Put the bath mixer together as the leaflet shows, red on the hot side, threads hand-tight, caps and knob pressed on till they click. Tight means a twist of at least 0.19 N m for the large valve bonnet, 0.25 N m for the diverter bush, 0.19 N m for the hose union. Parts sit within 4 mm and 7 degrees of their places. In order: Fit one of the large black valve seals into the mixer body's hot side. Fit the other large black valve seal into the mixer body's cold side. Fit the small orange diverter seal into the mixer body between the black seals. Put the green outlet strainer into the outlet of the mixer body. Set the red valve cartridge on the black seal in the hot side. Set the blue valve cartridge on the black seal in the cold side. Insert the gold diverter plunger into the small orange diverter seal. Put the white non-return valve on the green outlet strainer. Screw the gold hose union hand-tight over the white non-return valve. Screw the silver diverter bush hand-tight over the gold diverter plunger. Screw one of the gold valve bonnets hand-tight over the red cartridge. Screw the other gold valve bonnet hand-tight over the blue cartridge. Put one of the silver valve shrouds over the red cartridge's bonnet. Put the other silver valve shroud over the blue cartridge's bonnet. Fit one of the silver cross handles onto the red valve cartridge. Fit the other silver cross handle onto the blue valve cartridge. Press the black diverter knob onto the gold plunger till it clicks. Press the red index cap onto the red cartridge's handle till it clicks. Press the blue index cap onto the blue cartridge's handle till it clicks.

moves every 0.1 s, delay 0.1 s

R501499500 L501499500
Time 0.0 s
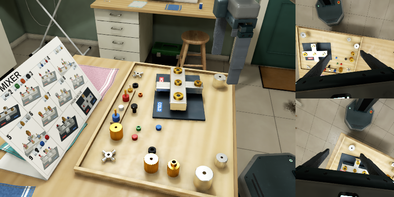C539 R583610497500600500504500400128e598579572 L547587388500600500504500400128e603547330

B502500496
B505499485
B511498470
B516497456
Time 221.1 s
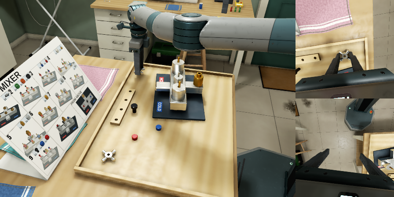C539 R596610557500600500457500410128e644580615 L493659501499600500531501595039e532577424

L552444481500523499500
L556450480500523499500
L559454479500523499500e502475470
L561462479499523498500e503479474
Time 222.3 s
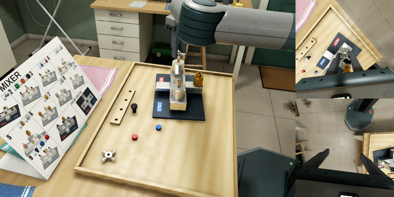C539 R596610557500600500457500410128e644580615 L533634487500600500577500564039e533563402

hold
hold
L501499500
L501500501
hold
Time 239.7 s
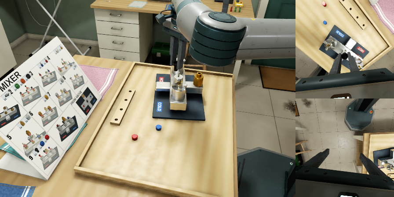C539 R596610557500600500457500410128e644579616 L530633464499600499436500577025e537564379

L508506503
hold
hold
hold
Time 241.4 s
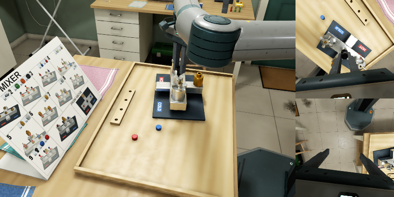C539 R596610557500600500457500410128e644579616 L531640465500600499436501577025e536566381

hold
hold
L501499500500500500500
L501499501
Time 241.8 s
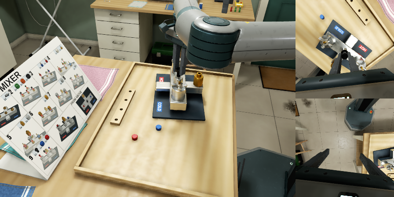C539 R596610557500600500457500410128e644579616 L531641465500600499436500577025e536567381

hold
hold
hold
hold
L501499500
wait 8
L501499500500500500518
hold
hold
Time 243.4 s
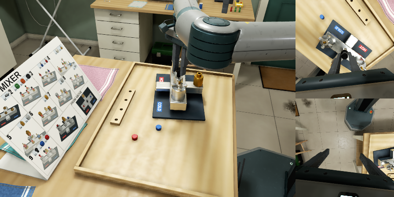C539 R596610557500600500457500410128e644579616 L531641465500600499436500577043e536567381

hold
L501492499
L502477500
L497468493
L488470479
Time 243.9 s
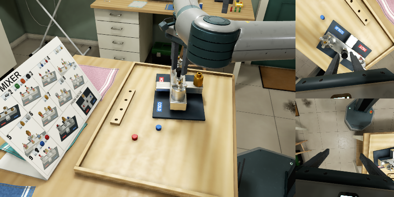C539 R596610557500600500457500410128e644579616 L531635465500600500436500577043e537564380

L476483461
L467500447e516505457
L462511439501500500503
L459516438
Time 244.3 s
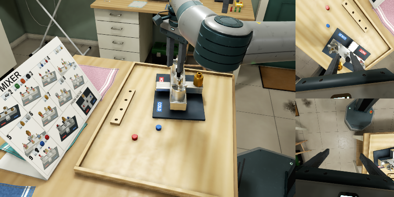C539 R596610557500600500457500410128e644579616 L522632452500600500436500577043e542565366

L459519438500500500494
L460523439
L462528440499500501500e515513474
L462534441
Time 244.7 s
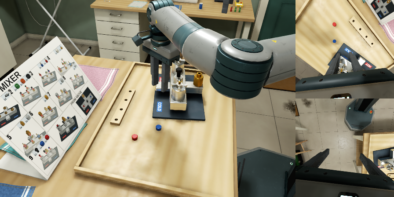C539 R596610557500600500457500410128e644580616 L505641428501600500436500577038e548571354

L463538444
L466543447
L472545456499500501503
L480541469
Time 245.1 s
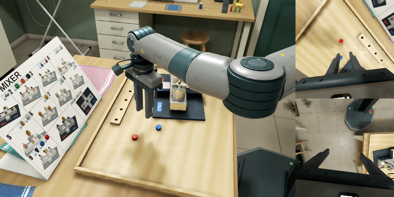C539 R596610557500600500457500410128e644580616 L494654411501600500436500577038e551577348

L489531483500500501497
L496517493
hold
hold
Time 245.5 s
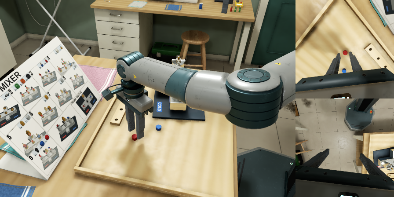C539 R596610557500600500457500410128e644580616 L489664404501600500436500577037e552580348

hold
hold
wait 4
L501498501
hold
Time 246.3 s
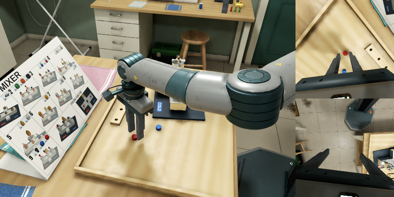C539 R596610557500600500457500410128e644580616 L489664404500600500436500577037e552580348

hold
L500504501
L499509501e495502507
L499512501e495503507
L499510502e495502507
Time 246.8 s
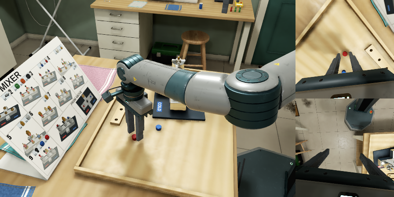C539 R596610557500600500457500410128e644579616 L488667405500600500436500577037e551580349

hold
L500501501
L501499500
L501499500500500500476
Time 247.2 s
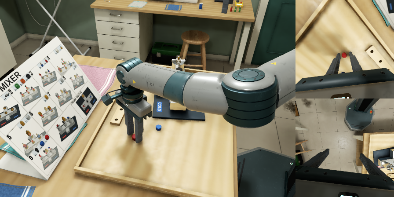C539 R596610557500600500457500410128e644579616 L488669405500600500436500577037e550581350

hold
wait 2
L501498500
hold
L501498500500500501504
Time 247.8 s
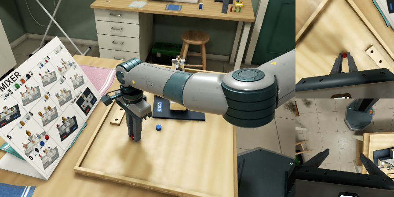C539 R596610557500600500457500410128e644579616 L488669405501600500436500577020e550581350

hold
hold
hold
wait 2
L503483504
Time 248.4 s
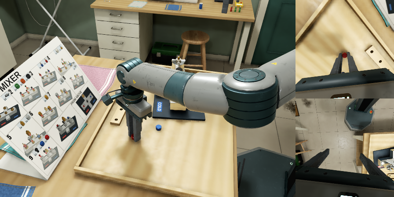C539 R596610557500600500457500410128e644579616 L488669405500600500436500577020e551581350

L506467509
L513453523
L521451537
L528455551e489482517
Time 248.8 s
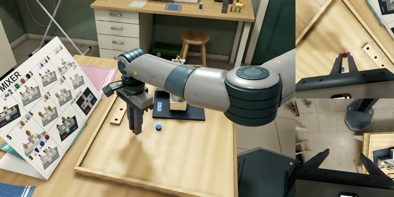C539 R596610556500600500457500410128e644579616 L491658409499600501436499577020e550577350

L531461558e484483525
L532467562e482484530
L533472564e480487535
L534474565500500499500e479487540
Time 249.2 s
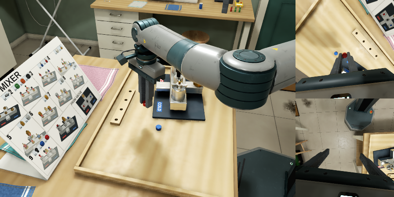C539 R596610557500600500457500410128e644579616 L502643433499600500436500577020e545571358

L535475566e479487544
L535477566e480486547
L535479566e481486551
L535482566e483486553
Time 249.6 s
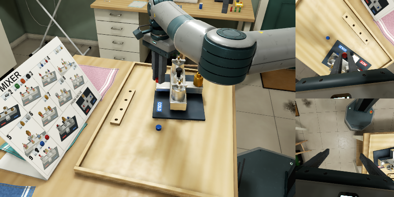C539 R596610557500600500457500410128e644579616 L515636456500600499436500577020e539566374

L536484566
L537487565
L536490563
L529498551e492497551
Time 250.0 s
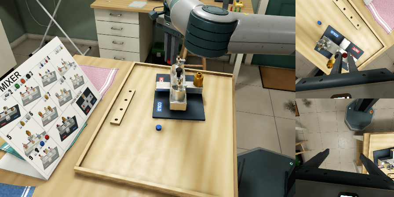C539 R596610557500600500457500410128e644580616 L526631476500600499436500577020e534561394

L521506536e495500537
L512507519
L506504507
hold
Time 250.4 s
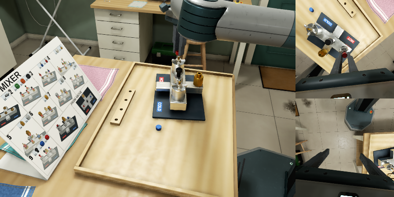C539 R596610557500600500457500410128e644579616 L533633488500600499436500577020e533561403

hold
hold
hold
hold
L500500498
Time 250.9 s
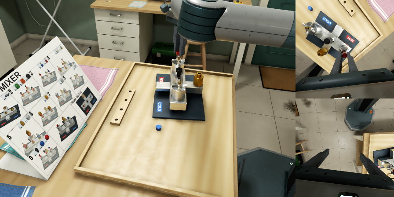C539 R596610557500600500457500410128e644579616 L533633489500600500436500577020e533561403

hold
hold
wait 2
L501500498
L502501497
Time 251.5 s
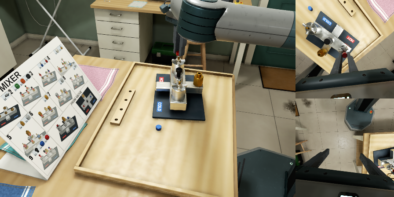C539 R596610557500600500457500410128e644579616 L533633488500600500436500577020e533561403

L503503497
L502505497
L502506498
L501505499
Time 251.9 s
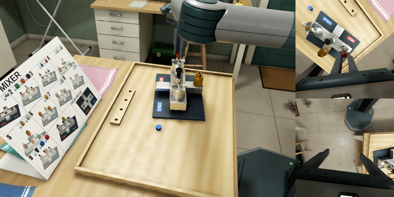C539 R596610557500600500457500410128e644579616 L533635487500600500436500577020e533562402

L501505500
L502505500
L502505500
L501505499
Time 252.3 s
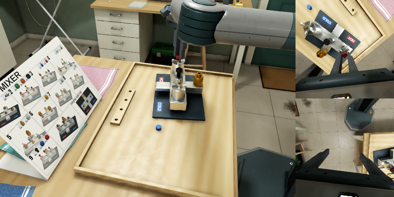C539 R596610557500600500457500410128e644579616 L533637488500600500436500577020e533564402

L501503499
L501502499
hold
hold
L501501499
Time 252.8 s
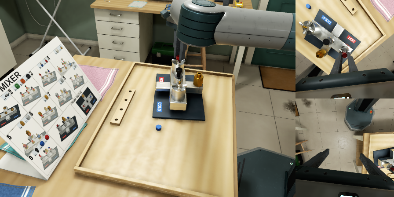C539 R596610557500600500457500410128e644579616 L533638488500600500436500577020e533564402

L501503499
L501504499
L501506499
hold
L501506498
hold
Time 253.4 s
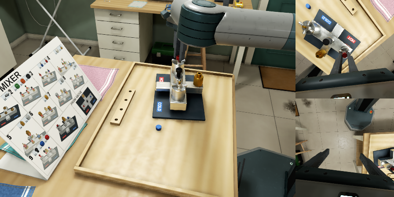C539 R596610557500600500457500410128e644579616 L533638488500600500436499577020e533564402

hold
L500500500500500500500
hold
hold
hold
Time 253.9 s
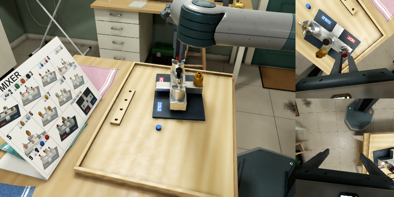C539 R596610557500600500457500410128e644579616 L533638488500600500436500577020e533565402

L501499499
hold
L501499499500500500500
hold
L501499499500500500517
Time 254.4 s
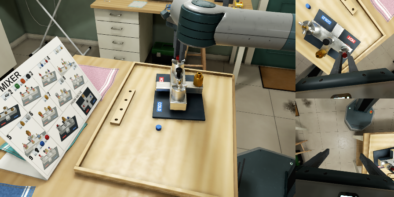C539 R596610557500600500457500410128e644579616 L533638488500600500436500577020e533565402

hold
hold
hold
L501497499
L500487499
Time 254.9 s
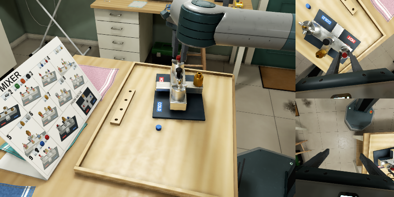C539 R596610557500600500457500410128e644579616 L533638488500600500436500577037e533564402

L499477494
L494472481
L490474464
L484482447
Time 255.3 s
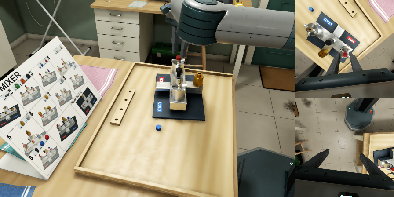C539 R596610557500600500457500410128e644579616 L532631484500600500436500577037e534561396

L481492436e512502445
L479500430e516504440
L478505429
L477511430
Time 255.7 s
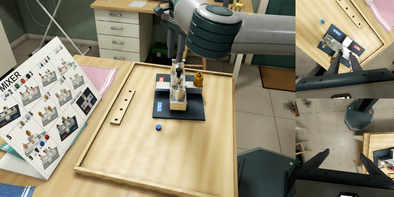C539 R596610557500600500457500410128e644579616 L523628459500600501436499577037e539562375

L476516431499500500500
L477522433
L479527436e522517458
L481537440e522517462
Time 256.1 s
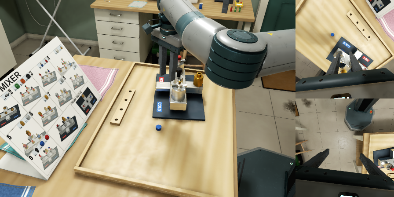C539 R596610557500600500457500410128e644579616 L514636435500600500436500577037e547568356

L483545446
L487554455
L490556466
L496550479
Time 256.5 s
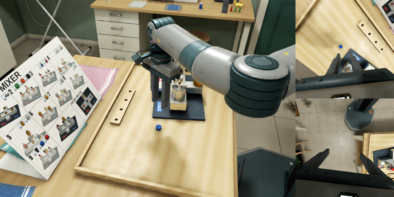C539 R596610557500600500457500410128e644579616 L509654418501600500436500577037e553576346

L499538490
L501521497
L502508499
hold
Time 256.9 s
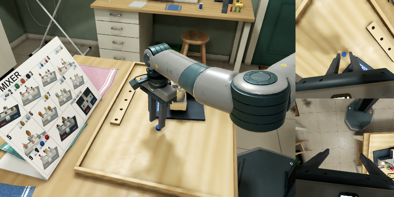C539 R596610557500600500457500410128e644579616 L508664416500600500436500577037e553580345

hold
L501499501
hold
hold
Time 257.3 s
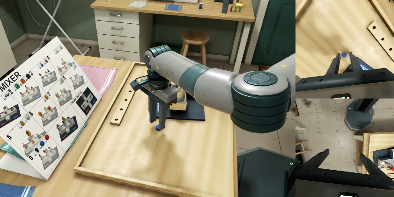C539 R596610557500600500457500410128e644579616 L508664416500600500436500577037e554580345

hold
L501498502
hold
hold
hold
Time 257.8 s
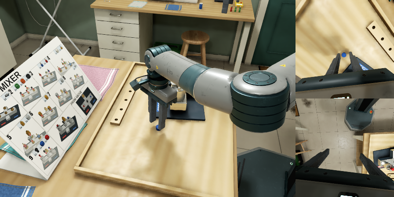C539 R596610557500600500457500410128e644579616 L508664416500600500436500577037e553580346

L502500500
L504505500
L506510500
L505512500e498500502
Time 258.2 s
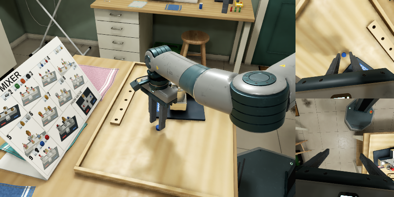C539 R596610557500600500457500410128e644579616 L509667416500600500436500577037e553580346

L504510500e498502503
L502505501e497501504
hold
hold
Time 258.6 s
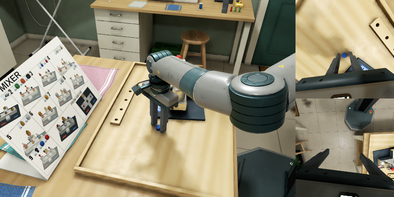C539 R596610557500600500457500410128e644579616 L509669416500600500436500577037e553580346

hold
L501499500500500500476
L502500500
hold
hold
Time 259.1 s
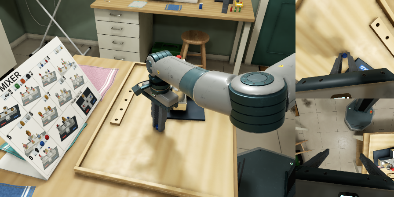C539 R596610557500600500457500410128e644579616 L510669416500600500436500577020e553580346

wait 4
L502499499
hold
hold
hold
L502484501
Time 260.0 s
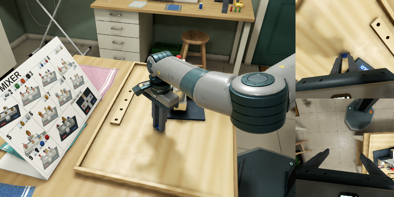C539 R596610557500600500457500410128e644579616 L510669416500600500436500577020e553581346

L505468504
L510451512
L517443521
L522440528e491478513
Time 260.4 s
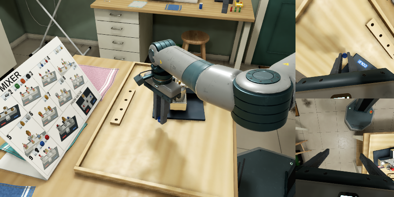C539 R596610557500600500457500410128e644579616 L512655419500600500436500577020e554576345

L525442533e489476516
L527446538
L528451541
L529461542
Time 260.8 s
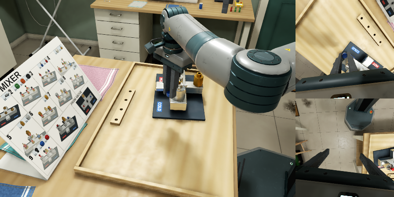C539 R596610557500600500457500410128e644580616 L521636432500600500436500577020e550568351

L528474538
L521495527
L513511515
L506515505
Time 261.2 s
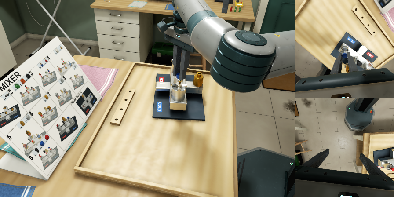C539 R596610557500600500457500410128e644580616 L529632443500600499436500577020e545566359

hold
hold
hold
hold
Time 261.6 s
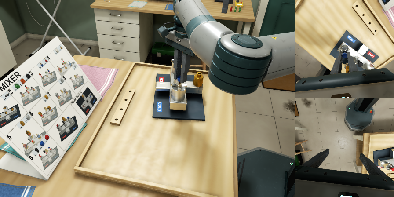C539 R596610557500600500457500410128e644580616 L529634443500600500436500577020e545567359

L501500500
L501501500
L501503500
L501504500
L501504500
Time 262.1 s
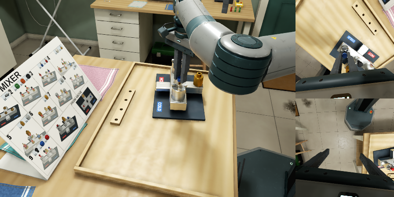C539 R596610557500600500457500410128e644580616 L529635443500600500436500577020e545567359

L501504500
L501505500
L501505500
L501504500e499499502
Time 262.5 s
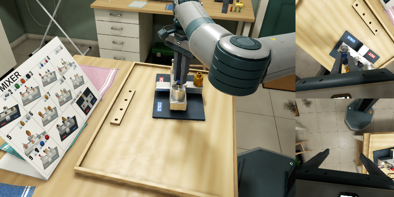C539 R596610557500600500457500410128e644580616 L529637443500600500436500577020e545568359

L502502500
L502501500
hold
hold
